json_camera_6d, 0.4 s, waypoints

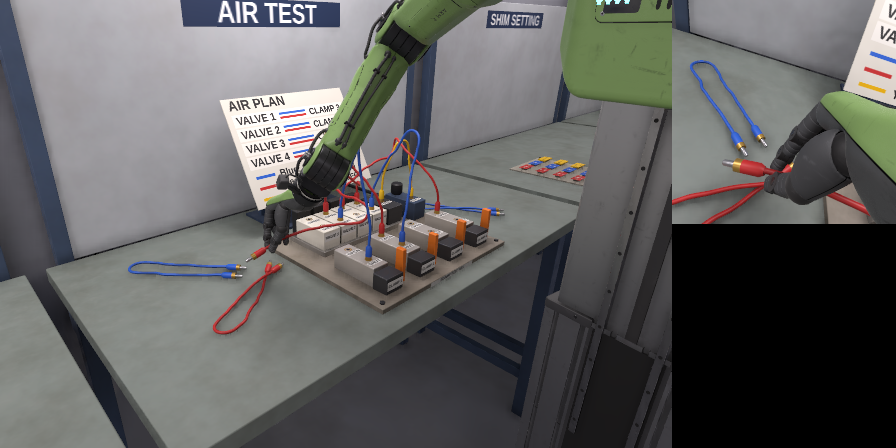R -132 42 953, -25 93 26, -52 -36 78, 0, tips 20 37 125, 21 56 126, 6 33 91, -12 42 110. Base. Camera 1361, 0 -92 -39
{"arm": {"position": [-0.132, 0.042, 0.953], "rotation": [-0.817, -0.056, -0.575, -0.521, -0.357, 0.775], "gripper": 0.000, "thumb": [0.020, 0.037, 0.125], "index": [0.021, 0.056, 0.126], "middle": [0.006, 0.033, 0.091], "ring": [-0.012, 0.042, 0.110]}, "base": [0.000, 0.000, 0.000]}

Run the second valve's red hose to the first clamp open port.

{"arm": {"position": [-0.131, 0.034, 0.949], "rotation": [-0.820, -0.053, -0.570, -0.519, -0.354, 0.778], "gripper": 0.000, "thumb": [0.020, 0.040, 0.124], "index": [0.021, 0.054, 0.126], "middle": [0.006, 0.033, 0.091], "ring": [-0.011, 0.041, 0.108]}, "base": [0.000, 0.000, 0.000]}
